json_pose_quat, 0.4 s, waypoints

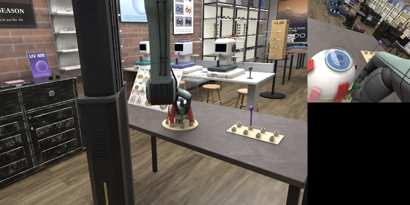R 187 374 906, 1 7 -100, 100 8 1, 7, tips 19 38 148, 21 74 150, 9 54 76, -13 52 68. Base. Camera 89 -781 1314, -4 96 -29, 100 3 -4
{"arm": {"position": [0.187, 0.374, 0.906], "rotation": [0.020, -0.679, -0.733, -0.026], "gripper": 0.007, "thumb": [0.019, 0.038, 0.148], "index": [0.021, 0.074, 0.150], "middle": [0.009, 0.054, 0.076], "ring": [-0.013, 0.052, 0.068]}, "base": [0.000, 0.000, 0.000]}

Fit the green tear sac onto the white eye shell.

{"arm": {"position": [0.187, 0.374, 0.907], "rotation": [0.021, -0.679, -0.733, -0.027], "gripper": 0.012, "thumb": [0.019, 0.034, 0.149], "index": [0.020, 0.078, 0.150], "middle": [0.009, 0.055, 0.076], "ring": [-0.013, 0.051, 0.068]}}
